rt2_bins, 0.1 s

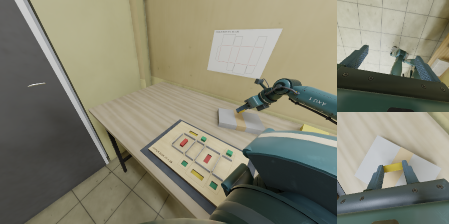R 302 -678 89, 56 -12 -82, -20 -98 1, 43. L 360 369 127, 0 0 -100, 30 -95 0, 110. Base. Head -34 35. Camera 102 -50 424, 68 -46 -57, -56 -83 0

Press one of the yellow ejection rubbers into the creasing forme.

0 133 146 128 130 128 159 178 128 128 128 128 128 128 0 128 128 128 128 128
